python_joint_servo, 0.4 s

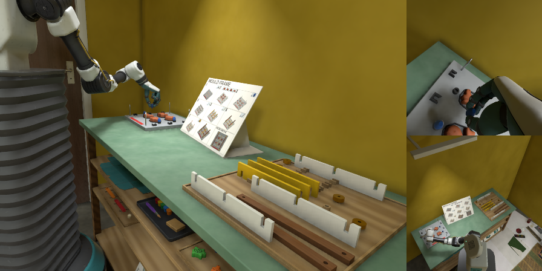R joints 30 9 70 -21 -76 53, 569 -377 870, 0 0 -100, 57 -82 0, 7, tips 14 34 124, 24 57 125, 6 55 125, -10 43 56, -22 41 51. Torso joints 395. Base. Camera -929 -734 1126, 96 4 -27, 5 -100 5
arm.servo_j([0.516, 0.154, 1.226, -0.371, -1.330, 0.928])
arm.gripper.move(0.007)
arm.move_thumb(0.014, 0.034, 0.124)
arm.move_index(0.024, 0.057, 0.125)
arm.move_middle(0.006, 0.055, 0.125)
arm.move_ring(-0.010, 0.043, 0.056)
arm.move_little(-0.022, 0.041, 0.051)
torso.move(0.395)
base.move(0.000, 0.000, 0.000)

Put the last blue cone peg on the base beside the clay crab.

arm.servo_j([0.740, 0.182, 0.777, -0.297, -1.007, 0.772])
arm.gripper.move(0.000)
arm.move_thumb(0.015, 0.047, 0.120)
arm.move_index(0.022, 0.048, 0.122)
arm.move_middle(0.006, 0.051, 0.123)
arm.move_little(-0.021, 0.041, 0.051)
